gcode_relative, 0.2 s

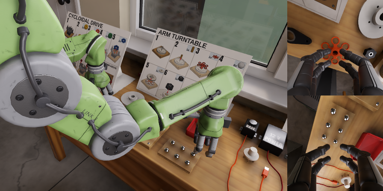R 457 -327 851, 0 0 -100, 87 50 0, 25, tips 18 -20 147, 18 20 146, -18 20 147, -18 -20 147. L 391 112 825, 0 0 -100, 43 -90 0, 21, tips 18 18 147, 18 -18 146, -18 -18 146, -18 18 146. Base. Camera -8 -455 1389, 61 50 -62, 66 -75 4

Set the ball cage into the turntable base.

T1 G91 G1 X0.0 Y0.0 Z0.0 A0.0 B0.0 C0.0 S24.4
T2 G91 G1 X1.3 Y-0.2 Z-11.2 A0.0 B0.0 C0.0 S21.0
